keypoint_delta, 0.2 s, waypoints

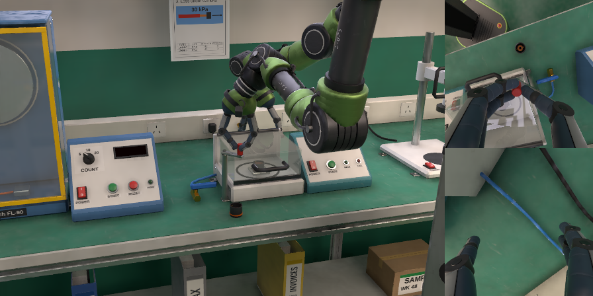R 132 541 1659, 0 100 0, -87 0 50, 126, tips 0 -75 146, 12 74 147, -12 74 147. L 43 459 1282, 0 100 0, -99 0 14, 4, tips 0 11 143, 12 -8 144, -12 -12 145. Camera 636, 0 34 94, 100 0 0

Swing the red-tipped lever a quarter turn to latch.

R500500500500500501500500501 L508501522504499495495499503t500495499i500501499m500506498
